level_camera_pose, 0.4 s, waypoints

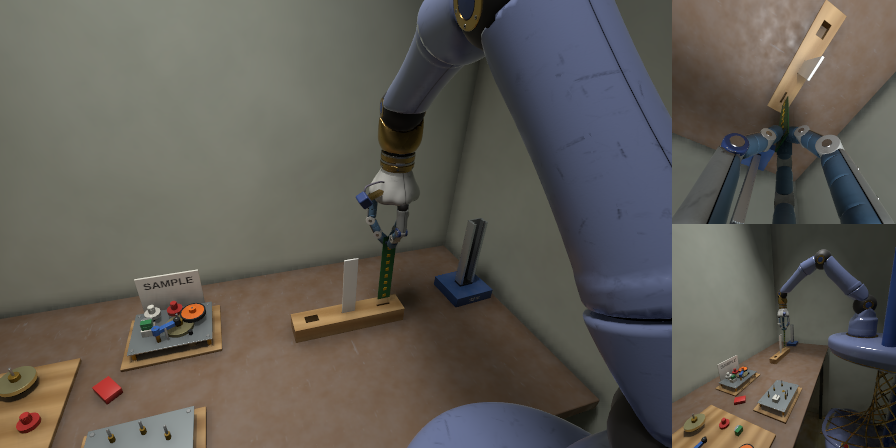R 112 384 616, 0 100 0, -29 0 96, 0, tips 0 -10 147, 6 4 147, -6 4 146. Base. Camera 586, 1 50 87, 100 -2 0
R528596404500600500471500596000t500500500i500500500m500500500 B500500500

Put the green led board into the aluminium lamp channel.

R529587405500600500471500596000t500513493i489489491m508491493
